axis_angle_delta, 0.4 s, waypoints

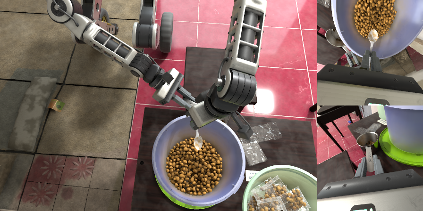R 464 309 408, 34 82 -47, 92 -38 0, 20. L 584 319 536, 2 -26 -97, 57 -79 23, 7. Camera 833 256 1176, -42 -6 -91, -10 99 -2

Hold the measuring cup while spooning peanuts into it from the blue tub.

right position: 0.0 0.0 0.0; gripper: 1.0
left position: 3.6 -0.8 -9.3; rotation: 0.85 -0.15 -0.50 19.8; gripper: 0.0
